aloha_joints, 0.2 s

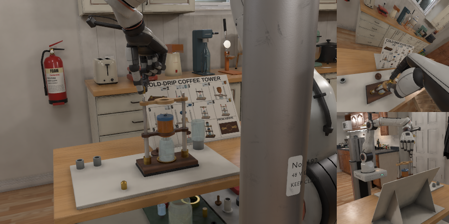R joints -15 15 83 -54 74 45, 699 71 301, 0 0 -100, 76 -65 0, 2, tips 21 49 176, 22 82 178, 9 64 89, -14 60 80, -31 60 72. Torso joints 479. Camera -254 313 466, 92 -31 -25, -33 -94 -4
[-0.261, 0.260, 1.450, -0.950, 1.300, 0.785, 0.02, 0.021, 0.049, 0.176, 0.022, 0.082, 0.178, 0.009, 0.064, 0.089, -0.014, 0.060, 0.080, -0.031, 0.060, 0.072, 0.479]

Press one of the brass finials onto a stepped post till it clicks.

[-0.262, 0.261, 1.453, -0.950, 1.298, 0.785, 0.00, 0.023, 0.067, 0.170, 0.026, 0.062, 0.171, 0.009, 0.063, 0.090, -0.015, 0.060, 0.079, -0.030, 0.059, 0.073, 0.479]
